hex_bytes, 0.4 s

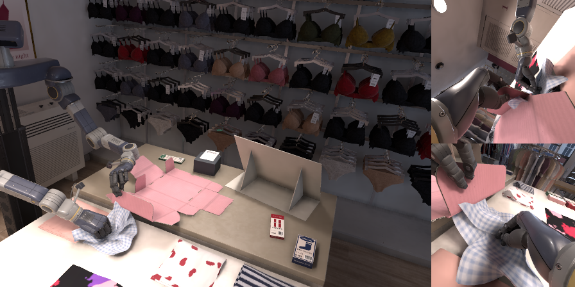R -366 837 941, 29 91 31, 93 -19 -32, 0, tips 16 57 120, 25 48 125, 5 38 120, -10 43 56, -22 42 51. L -339 722 1038, 27 67 -69, 31 61 72, 0, tips 18 -40 124, 26 -50 124, 7 -57 125, -10 -43 55, -22 -42 51. Base. Camera 820, 3 41 91, 100 -7 0

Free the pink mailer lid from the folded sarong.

800800800800800800FFF8008008008008008008008008008008008008008008007FA7FF7F18168097EEFFF800800800800800800800800800800800800800800800800800800
